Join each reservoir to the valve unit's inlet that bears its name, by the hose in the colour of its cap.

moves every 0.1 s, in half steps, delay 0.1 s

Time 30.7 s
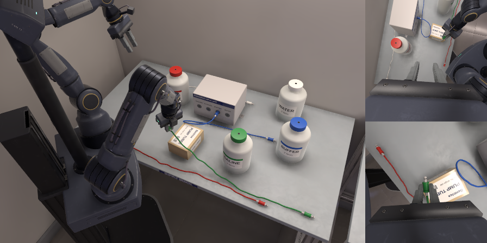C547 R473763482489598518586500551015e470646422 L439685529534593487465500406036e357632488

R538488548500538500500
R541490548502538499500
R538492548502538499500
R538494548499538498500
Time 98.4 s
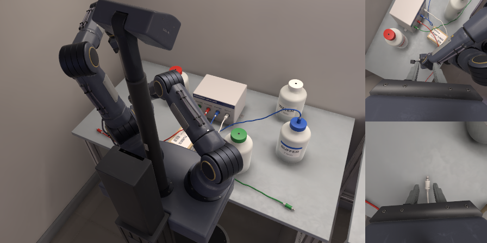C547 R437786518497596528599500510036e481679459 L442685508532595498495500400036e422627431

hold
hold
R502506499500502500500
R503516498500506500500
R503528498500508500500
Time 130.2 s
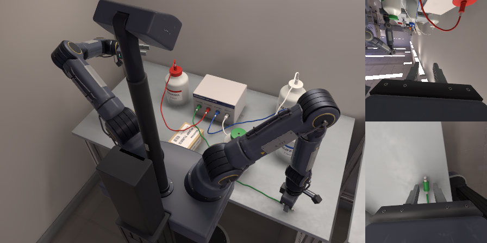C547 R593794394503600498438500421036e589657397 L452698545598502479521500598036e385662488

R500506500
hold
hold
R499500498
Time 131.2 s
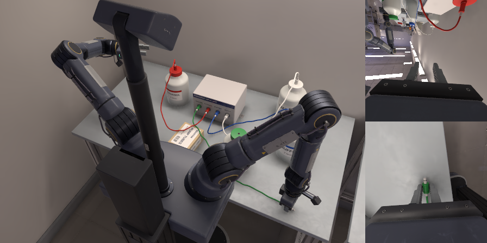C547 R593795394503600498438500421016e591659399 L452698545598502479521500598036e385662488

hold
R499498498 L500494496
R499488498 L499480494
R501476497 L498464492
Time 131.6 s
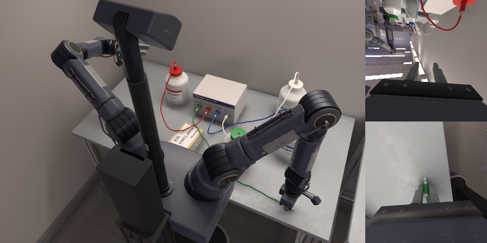C547 R593795394503600498438500421015e591659399 L452698545598502479521500598036e385662488

R501464497 L497464486511504503500
R497454499 L497474479522508506500
R495444503501500502500 L497484479532512508500
R492440507502498503500 L496492481534514508500
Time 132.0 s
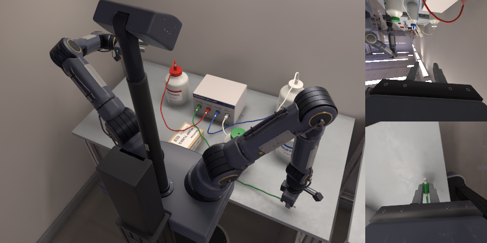C547 R593787394503600498438500421015e585652395 L451691542597508476525491596036e387657485

R484446512506498510500 L497494483537514509500
R478458517511498515500 L497494483537514509500
R478468519512498518500 L497496483536516507500
R478472519512498518500 L497496483534516508500
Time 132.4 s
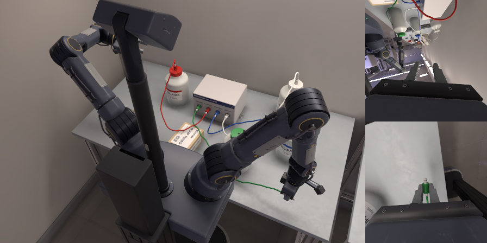C547 R589777397496600503440499420015e575643385 L451690539593521470536467587036e389654483

R478476519513498520500 L496496484534516508500
R480476518512498518500 L496496484535518506500e501492490
R478476519512498518500 L496498484535518506500
R476476518512498518500 L496498484533518507500
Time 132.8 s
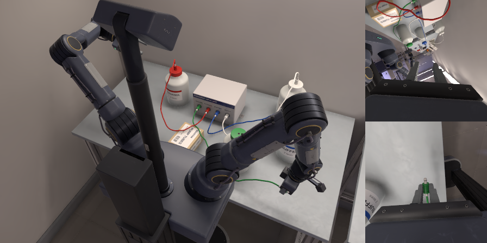C547 R585771402482598511441498419015e571642379 L450690536587534465548449571036e390651481

R478474517513498520500 L496496484532520505500
R480476518513498520500 L496496484534520504500
R478476519512498521500 L496498484534520504500
R478476517511498519500 L496498484532522505500
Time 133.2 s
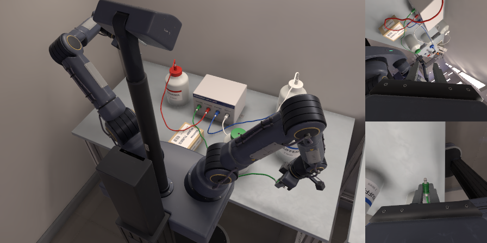C547 R580766406468593519443497418015e570641377 L449690533581546464559436549036e391649479

R478474517512498518500 L496496484532522505500
R478474517512498518500 L494496485531522503500
R478474517513498520500 L494498485531524503500
R476476518513498520500 L494498485531524503500
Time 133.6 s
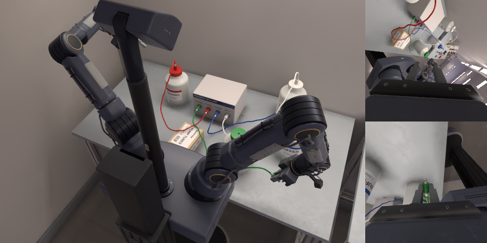C547 R576761410456586526444497417015e570641376 L448689530573557463567429523036e393646476

R476476518513498520500e509508488 L496498484533524502500
R478474517511498519500 L496498484531524503500
R479474516511500519500 L496496484531524503500
R478474519512498518500 L495496487529526502500
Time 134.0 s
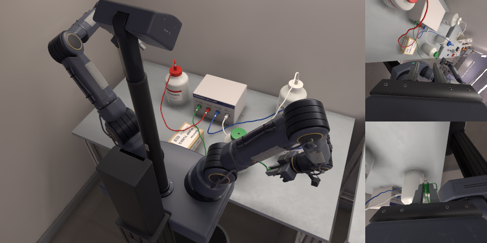C547 R571756414444576533446496416015e571643375 L448689527565567465570429493036e395642472

R478474517513498520500 L495498487529526502500
R478474517513498520500 L495498487529526502500
R478476517512498518500 L494496485529526502500
R478474517512498518500 L494496485529528502500
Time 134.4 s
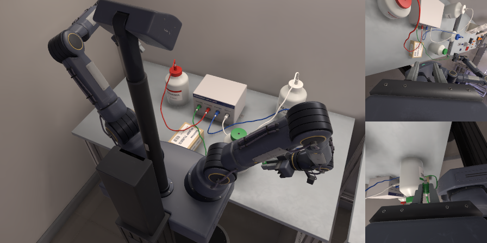C547 R567750418434564538448497415015e574644374 L447689525558575469567434465036e398639467

R478472519511498519500 L495498487529528502500
R480474518511498519500 L495498487527528503500
R478474517513498520500 L495496487527528503500
R478474517513498520500 L495496487527528503500
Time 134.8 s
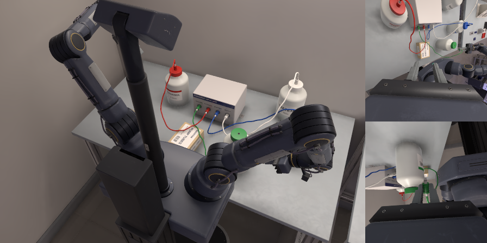C547 R562745422425551542449496414015e576646374 L446688522550582474558445440036e402635462

R479474516512498518500 L495496487527528503500
R479474516512498518500 L495498487526530501500
R478472517512498518500 L495498487524532502500
R478474517512498521500 L495496487525530504500
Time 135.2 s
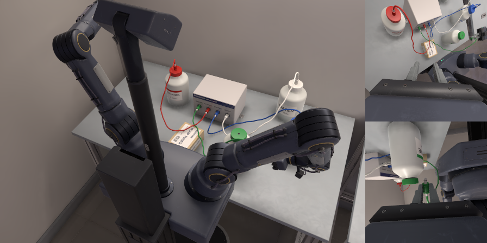C547 R558740426418536545451498413015e579649373 L445688520544588480543460419036e409631455

R478474517512498521500 L495496487525530504500
R479474516512498518500 L495496487524530502500e548484464
R478474519512500518500 L493498488524530502500
R477474520512500518500 L493498488524530505500
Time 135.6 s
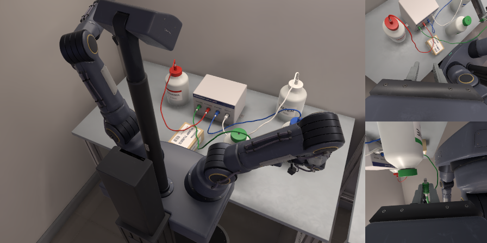C547 R554734430414521546453499412015e583653373 L444687518538592488525477406036e417628448

R473474522512498518500e518522495 L497496486524532505500
R469472526512498516500 L495494487524532505500
R469484526507498512500 L495494482520528503500
R472498525 L494492476515524503500
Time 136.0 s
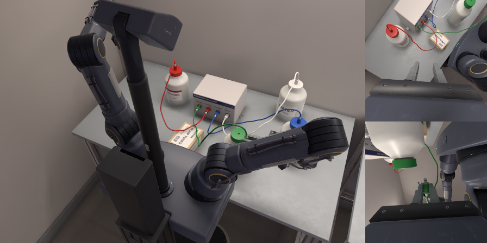C547 R548729435411506546454500411015e586657373 L444687515533594496503494400036e425626441

R481512515501500502500 L494492469510514501500
R491516505 L494490464
R497514499 L495492471
R499508498 L497496483
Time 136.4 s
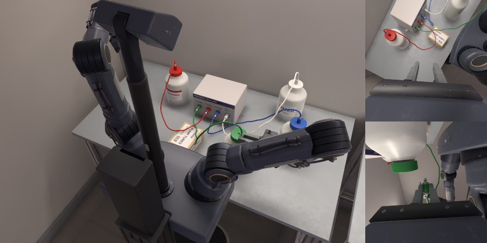C547 R545731438411504546454500411015e590660374 L443685509532595499494501400036e431626433

hold
L496500497
hold
hold
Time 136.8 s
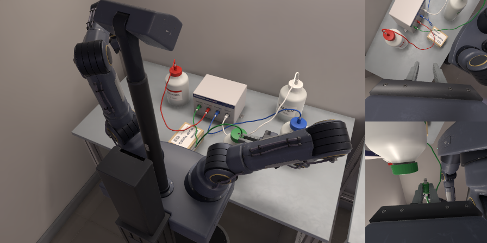C547 R545732438411504546454500411015e590661374 L443685507532595498494500400036e432626431

hold
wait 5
R498500501 L496500500
hold
hold
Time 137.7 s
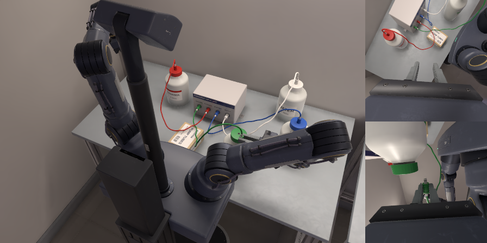C547 R545732438411504546454500411015e590661374 L443685507532595498494500400036e432626431

R497498499
R498498501
R497500515
R497502531
R498504545
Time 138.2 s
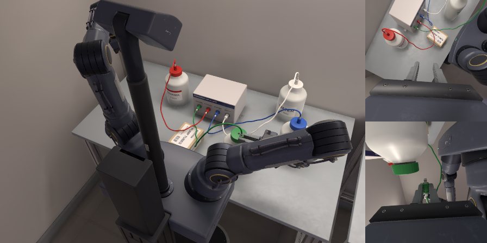C547 R545732439411504546454500411015e591662375 L443685508532595498495500400036e432626431

R501504550
R499504544503502501500
R500502532
R500500521
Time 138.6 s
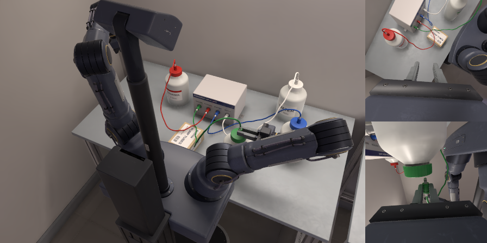C547 R545733449411503546454500411015e594666380 L443685508532595498495500400036e432626431

R499500510
R497504504
R497508499
R497510499
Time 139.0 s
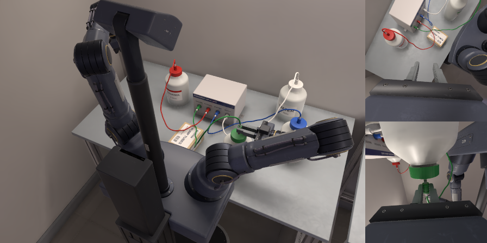C547 R545734452411503546454500411015e596667382 L443685508532595498495500400036e432626431

R499510498
R499508498
R497508499
hold
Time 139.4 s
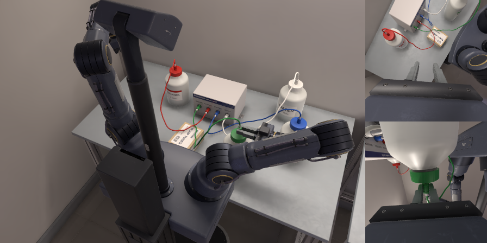C547 R545736452411503546454501411015e597669382 L443685508532595498495500400036e432626431

hold
hold
R499508498
R499514498
R499518498
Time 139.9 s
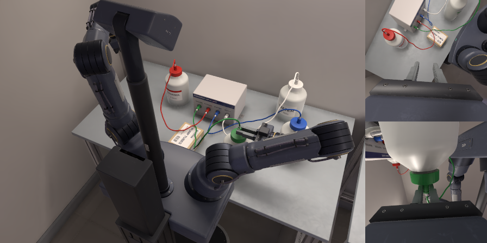C547 R545737452411503546454501411015e598670382 L443685508532595498494500400036e432626431

R499520498
R499520498
R499514498
hold
